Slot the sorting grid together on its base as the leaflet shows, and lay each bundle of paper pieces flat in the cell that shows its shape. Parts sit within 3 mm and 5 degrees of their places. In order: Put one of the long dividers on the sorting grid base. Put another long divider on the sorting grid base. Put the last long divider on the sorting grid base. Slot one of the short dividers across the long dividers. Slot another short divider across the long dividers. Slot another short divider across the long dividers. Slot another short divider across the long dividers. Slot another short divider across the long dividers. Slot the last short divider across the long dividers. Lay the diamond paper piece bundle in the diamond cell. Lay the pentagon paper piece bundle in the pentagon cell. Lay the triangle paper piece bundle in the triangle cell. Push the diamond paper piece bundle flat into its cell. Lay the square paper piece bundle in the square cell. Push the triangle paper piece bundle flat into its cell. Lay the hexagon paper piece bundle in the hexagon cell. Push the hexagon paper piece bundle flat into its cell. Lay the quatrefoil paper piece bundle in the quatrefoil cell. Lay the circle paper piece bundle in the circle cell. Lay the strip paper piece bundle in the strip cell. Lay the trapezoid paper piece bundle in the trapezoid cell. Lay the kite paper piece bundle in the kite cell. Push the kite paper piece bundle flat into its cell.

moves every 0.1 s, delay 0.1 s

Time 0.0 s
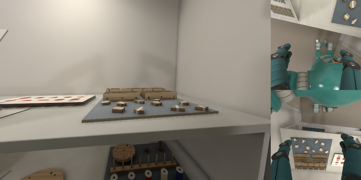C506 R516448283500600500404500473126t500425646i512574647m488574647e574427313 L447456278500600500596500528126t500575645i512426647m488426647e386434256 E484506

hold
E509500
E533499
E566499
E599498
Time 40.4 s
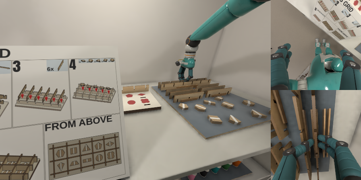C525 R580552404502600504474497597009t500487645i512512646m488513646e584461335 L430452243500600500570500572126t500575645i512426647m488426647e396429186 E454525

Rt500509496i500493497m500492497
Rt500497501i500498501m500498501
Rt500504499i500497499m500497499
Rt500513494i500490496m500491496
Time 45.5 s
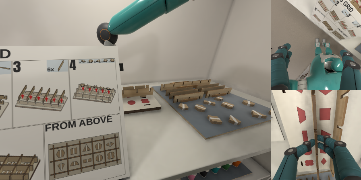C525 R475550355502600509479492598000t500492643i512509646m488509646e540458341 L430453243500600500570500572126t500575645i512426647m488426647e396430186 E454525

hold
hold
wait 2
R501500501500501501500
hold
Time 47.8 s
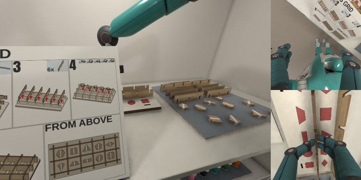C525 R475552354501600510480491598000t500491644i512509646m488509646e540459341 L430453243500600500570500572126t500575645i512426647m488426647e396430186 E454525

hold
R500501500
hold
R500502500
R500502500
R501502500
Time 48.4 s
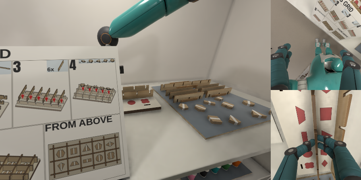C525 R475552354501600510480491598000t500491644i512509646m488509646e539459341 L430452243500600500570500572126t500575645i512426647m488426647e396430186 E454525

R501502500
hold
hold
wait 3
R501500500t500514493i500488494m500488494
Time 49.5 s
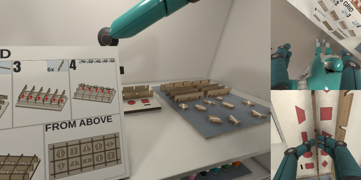C525 R475553354501600510480491598003t500490644i512510646m488510646e540459341 L430453243500600500570500572126t500575645i512426647m488426647e396430186 E454525

hold
Rt500498500
Rt500498500i500502500m500502500
Rt500497501
Rt500497501i500502500m500502500
Rt500497501i500502501m500502501
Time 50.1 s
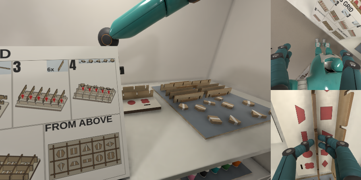C525 R475553354501600510480491598011t500486644i512514646m488514646e540459341 L430452243500600500570500572126t500575645i512426647m488426647e396430186 E454525

hold
hold
R500493500
R500486500
R500481501
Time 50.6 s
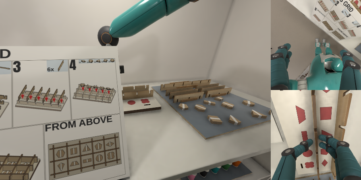C525 R475551354501600510480491598015t500484645i512516647m488516647e540459341 L430452243500600500570500572126t500575645i512426647m488426647e396430186 E454525

R501480501
R509479504500499500500
R521482508e521486499
R534490512
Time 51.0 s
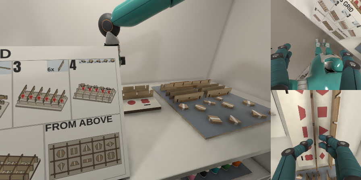C525 R479541356501600510479491597015t500484645i512516647m488516647e547453341 L430453243500600500570500572126t500575645i512426647m488426647e396430186 E454525

R542495515
R547500518500499499500
R548499520
R548500519
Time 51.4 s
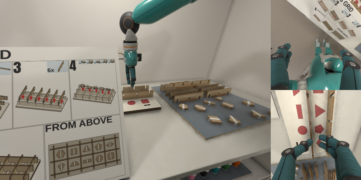C525 R496540363501599510479490597015t500484645i512516647m488516647e559451340 L430453243500600500570500572126t500575645i512426647m488426647e396430186 E454525

R547500519499499500500
R548500520
R548499520i500499500m500499500
R549499519t500501500
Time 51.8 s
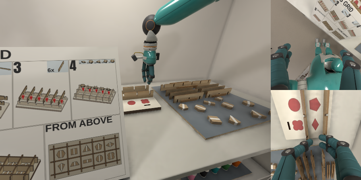C525 R520540372501600509478491597015t500484645i512515647m488516647e579450335 L430453243500600500570500572126t500575645i512426647m488426647e396430186 E454525

R549499519500499499500
R548500518
R547501518500499500500
R547501518
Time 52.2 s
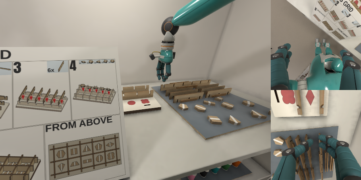C525 R538540379501600509477491597013t500485645i512515647m488515647e588449331 L430453243500600500570500572126t500575645i512426647m488426647e396430186 E454525

R548500518i500499500m500499500
R548500519
R548501520500499499500
R547501519
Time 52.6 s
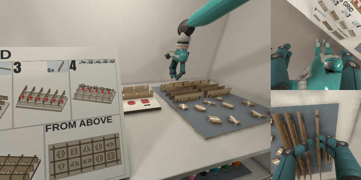C525 R562540389501600509475492597012t500485645i512514647m488514647e595449326 L430453243500600500570500572126t500575645i512426647m488426647e396430186 E454525

R546501518500499500500
R541503515
R534505512
R521510508
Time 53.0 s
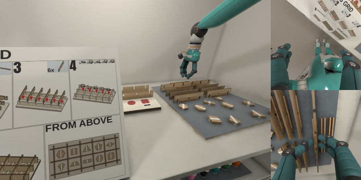C525 R580541395501600509475492596012t500485645i512514647m488514647e597450325 L430453243500600500570500572126t500575645i512426647m488426647e396430186 E454525

R509514504e492504506
R502515501
R499511501
R501505500
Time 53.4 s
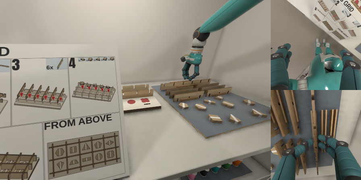C525 R582548393501600509474492596012t500485645i512514647m488514647e595452325 L431454239500600500569500572126t500575645i512426647m488426647e397432183 E454525

hold
R500501500
hold
hold
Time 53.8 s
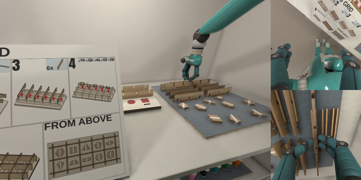C525 R583549393501600509474492596012t500485645i512514647m488514647e595453325 L431454239500600500569500572126t500575645i512426647m488426647e398431183 E454525

hold
R500503500
R500507501500499500500
R500508501
R500508501
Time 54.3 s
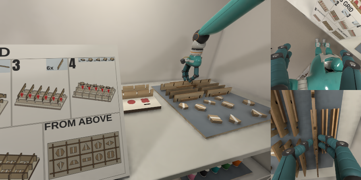C525 R583550394501600509474492596012t500485645i512514647m488514647e594453326 L431454239500600500569500572126t500575645i512426647m488426647e398431183 E454525

R500507500
R499505500
R500504500
R500504500
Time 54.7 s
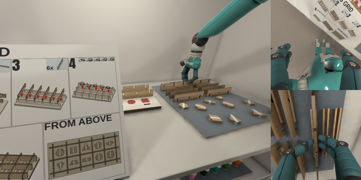C525 R582553394501600509473492596012t500485645i512514647m488514647e593455326 L431454239500600500569500572126t500575645i512426647m488426647e398431183 E454525

hold
hold
R500500500t500503500i500496500m500496500
Rt500504500i500495500m500495500
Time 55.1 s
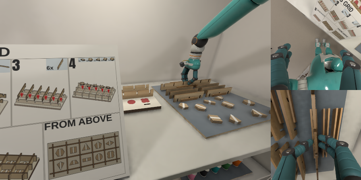C525 R582554394501600509473492596012t500485645i512514647m488514647e593455327 L431454239500600500569500572126t500575645i512426647m488426647e398431183 E454525

Ri500495500m500495500
Rt500504501i500494500m500495500
Rt500502501i500494500m500495500
Rt500504498i500496498m500497498
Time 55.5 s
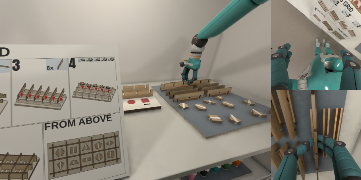C525 R582554394501600509473492596004t500488646i512509647m488509647e593455327 L431454239500600500569500572126t500575645i512426647m488426647e398431183 E454525

Rt500513493i500490495m500491495
Rt500521488i500485492m500485492
Rt500523487i500483491m500483492
Ri500482491m500482492
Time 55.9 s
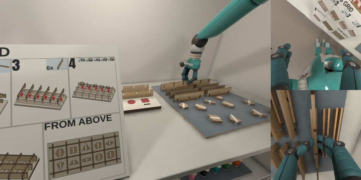C525 R582554394501600509473492596000t500490645i512507647m488507646e593455327 L431454239500600500569500572126t500575645i512426647m488426647e398431183 E454525

hold
hold
R500495500
R500490500
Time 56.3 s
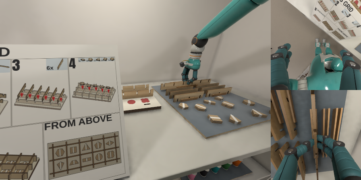C525 R582554394501600509473492596000t500490645i512507646m488507646e593455327 L431454239500600500569500572126t500575645i512426647m488426647e398431183 E454525

R500487500
R499485499
R500482500
R500479500
